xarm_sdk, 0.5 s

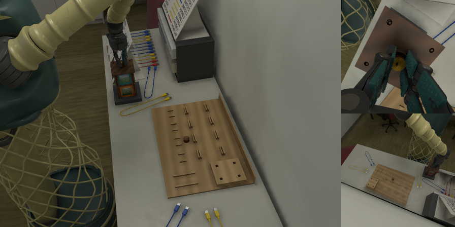R 493 147 1056, 0 0 -100, 99 17 0, 19. Base. Camera 367 -1327 2068, 18 70 -70, 96 -29 -5
arm.set_servo_cartesian([493.2, 146.8, 1055.8, -180.0, 0.1, 99.6])
arm.set_gripper_position(141)
base.move(0.0, 0.0, 0.0)

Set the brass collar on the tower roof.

arm.set_servo_cartesian([493.2, 146.6, 1052.6, -179.9, 0.2, 99.6])
arm.set_gripper_position(286)
base.move(0.1, 0.0, 0.0)
